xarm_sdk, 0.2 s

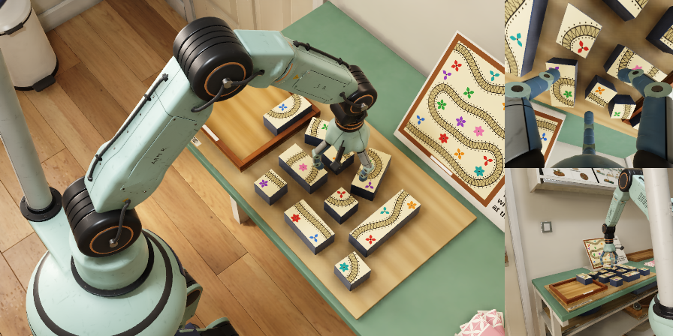R 484 -113 99, 0 0 -100, -2 100 0, 96, tips 0 -56 146, 48 28 147, -49 28 147. Base. Camera -105 -651 1345, 28 45 -85, 78 -62 -7
arm.set_servo_cartesian([483.6, -112.7, 99.3, 179.7, -0.1, -179.0])
arm.set_gripper_position(575)
arm.move_thumb(0.0, -55.9, 146.4)
arm.move_index(48.3, 28.2, 146.5)
arm.move_middle(-48.8, 28.4, 146.7)
base.move(0.0, 0.0, 0.0)

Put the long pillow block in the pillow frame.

arm.set_servo_cartesian([478.8, -159.6, 99.9, 180.0, -0.2, -179.1])
arm.move_thumb(0.0, -55.8, 146.4)
arm.move_index(48.5, 28.2, 146.3)
arm.move_middle(-49.0, 28.3, 146.4)
base.move(-0.2, 0.1, 0.0)
